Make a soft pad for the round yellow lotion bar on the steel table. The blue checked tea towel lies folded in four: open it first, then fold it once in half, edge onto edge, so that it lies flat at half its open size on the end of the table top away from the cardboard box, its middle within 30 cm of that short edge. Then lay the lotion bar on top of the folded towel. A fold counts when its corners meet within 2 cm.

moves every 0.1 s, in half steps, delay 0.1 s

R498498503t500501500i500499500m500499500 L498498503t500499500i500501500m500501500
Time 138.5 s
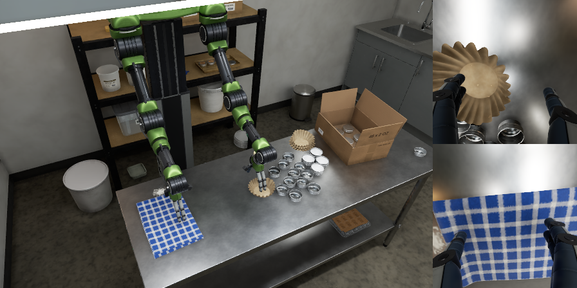C539 R451801495500600500543500410126t500425646i512574647m488574647e423715552 L550801543500600500457500590126t500575645i512426647m488426647e522715600

R505494491491500495500t500509500i500491500m500491500 L503492490490500497500t500491500i500509500m500509500
R515486472478500489500t500512500i500488500m500488500 L513486471478500489500t500488500i500512500m500512500
R524468449460500481500t500511499i500489499m500489499 L525468450460500481500t500489500i500511500m500511500
R529442436444500473500t500510499i500490499m500490499 L532442435444500473500t500489500i500511500m500511500
R528414438436498471500t500511500i500489500m500489500 L527414432434496470500t500489500i500511500m500511500
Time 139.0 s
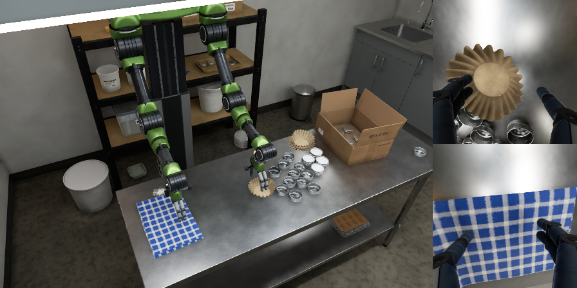C539 R454797487509598483543480412102t500439645i512559647m488559647e420721558 L554797535509598482457520588103t500561646i512441647m488441647e519721606

R523388451434492470500t500512500i500488500m500488500 L512392437431490470500t500489500i500511500m500511500
R511382469444480476500t500512500i500488500m500488500 L484388441440474480500t500489500i500511500m500511500
R498392485462466486500t500512500i500488500m500488500 L451402438451454496500t500489500i500511500m500511500
R479412492474454496500t500512500i500488500m500488500 L425422439461436514500t500489500i500511500m500511500
R462428493483448501500t500512500i500488500m500488500 L413438447470428526500t500489500i500511500m500511500
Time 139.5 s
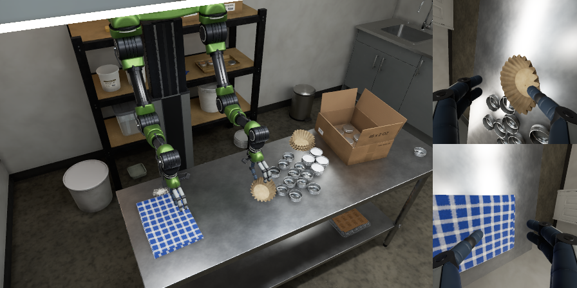C539 R457775480529584454549445432066t500458645i512541647m488541647e413731571 L550777521528582451445556562069t500544646i512458647m488458647e511730617

R446442493487446506500t500512500i500488500m500488500 L414452465478426533500t500489500i500512500m500512500
R439448493489448510500t500504500i500497500m500497500 L419460484485424537500t500488500i500512500m500512500
R437454497491450511500t500514497i500489498m500489498 L426470502490424540500t500488500i500512500m500512500
R437456500490452513500t500503500i500498500m500498500 L437476516494424541500t500497499i500502499m500502499
R440460499492454514500t500514497i500489498m500489498 L448486529499426541500t500490497i500508498m500508498
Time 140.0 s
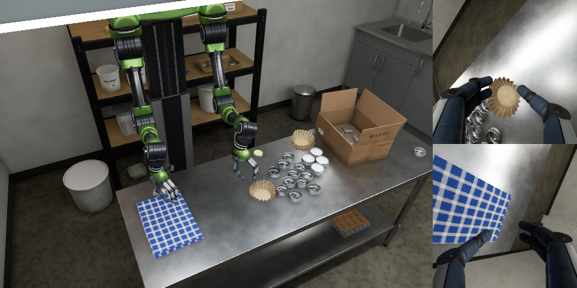C539 R445765478541582461573444460037t500473644i512528646m488528646e408732572 L534769517533585458411542515037t500528646i512473647m488473647e507732619

R441462497495458516500t500497501i500500501m500500501 L455494536502426543500t500496500i500504500m500504500
R445464495497460517500 L463500543504426544500t500496501
R445466495499462518500 L468504549506426544500t500499500i500501500m500501500
R446466496499462518500 L474506555509426543500t500485495i500512497m500512497
R445468498499464518500i500501500m500501500 L481508559509426543500t500499500i500502500m500502500
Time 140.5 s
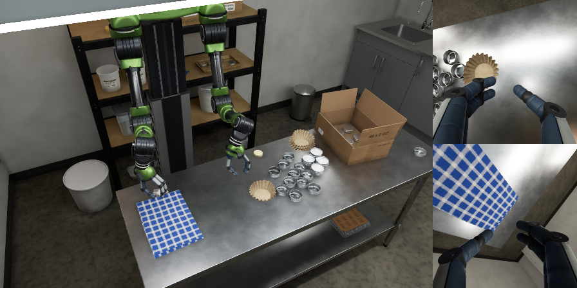C539 R434758477542586471587453485039t500471645i512527647m488527647e405731570 L526769525523594476407514466023t500519644i512479646m488479646e505735625

R448468497497466517500 L486510562509426543500t500493498i500505499m500505499
R448468497497466517500 L494514564511426544500t500507502i500496501m500496501
R451468496499466518500 L497514563511426544500i500497501m500497501
R451470496500468519500 L498512562511426544500t500506502
R451472496500468519500 L493510554511428544500
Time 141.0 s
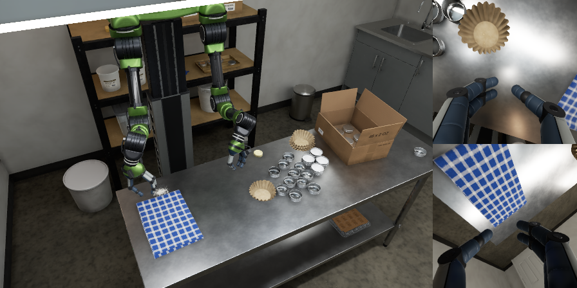C539 R423752476537591479593464508040t500471645i512528647m488528647e403730566 L524772538501600490437493423025t500521645i512480646m488480646e503738635

R450470498502466520500 L483504544511428544500
R448468497501466522500 L459492517512434542500
R444466497503464523500 L430478484513442540500
R446468496503466523500 L401466452512462531500
R451472496504468521500 L383460427510484518500
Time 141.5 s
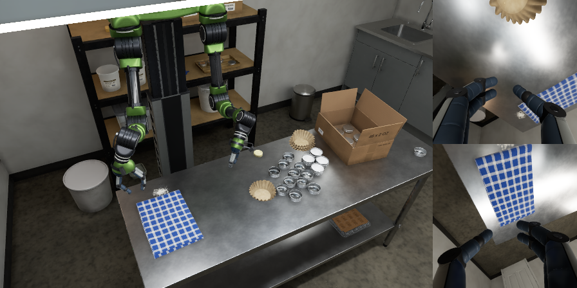C539 R412746475527596489592477531040t500471645i512528647m488528647e402728563 L514770540476597494479488403026t500522645i512479646m488479646e502739639

R455474497503474518500 L370456417508506502500
R460476497503476518500 L363452418505520491500
R463476499502478515500 L359448424504530486500
R465476500504478516500 L355446431501534482500
R465478500504478516500 L354442440499538478500
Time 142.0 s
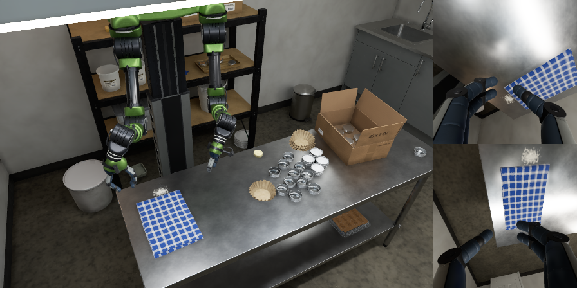C539 R404741474517598495588487547040t500471645i512528647m488528647e400726560 L486761523480598501467494406026t500522645i512479646m488479646e497734621

R465478500504478516500 L350440450497540477500
R466478498504478516500 L350436459497542477500
R468478499504480516500 L347434467496540479500
R472480500504482516500 L362438478495536481500
R477484503503486514500 L384446487495530485500
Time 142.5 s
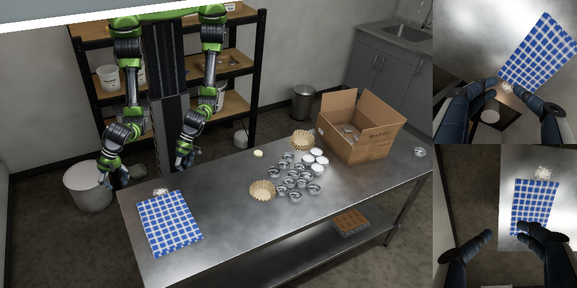C539 R396737473506600500581495559040t500471645i512528647m488528647e400725558 L456749513496600503441501419026t500522645i512479646m488479646e483724605

R485486502502490508500 L420462497496522488500
L458476500
L484490504
hold
hold
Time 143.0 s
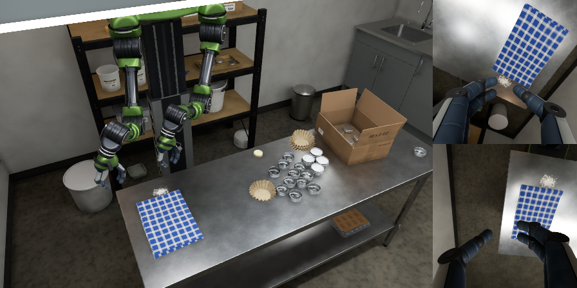C539 R394736473502600501578498562040t500471645i512528647m488528647e400724557 L446744512502600502434503425026t500522645i512479646m488479646e478720602

L501498503
hold
hold
R501498505
R502496508 L501496505
hold
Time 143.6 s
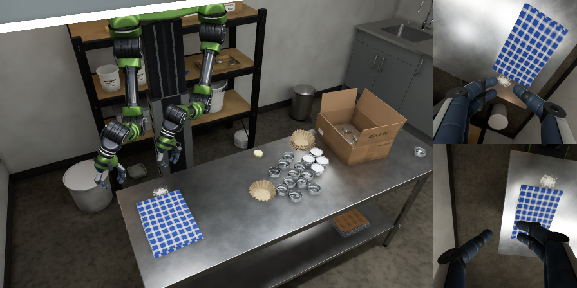C539 R394736473502600501578498562040t500471645i512528647m488528647e399724557 L446744512502600502434503425026t500522645i512479646m488479646e478720602

hold
hold
R501498503
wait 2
R501504503 L502504504
R501514503e501514498 L502514504e501514498
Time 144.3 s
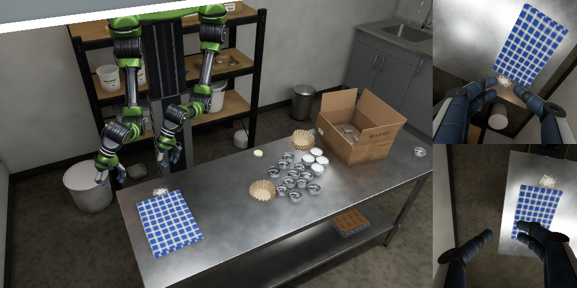C539 R394736473502600501578498562040t500471645i512528647m488528647e399724557 L446744512502600502434502425026t500522645i512479646m488479646e478720602

R501528503e501530498 L502528504e500528496
R502542504e502544497 L501542503e500544496
R501552503e501552498 L501554503e501552498
R501564503e501558503 L501566503e502556501
R501562503e501556503 L501564503e502556501
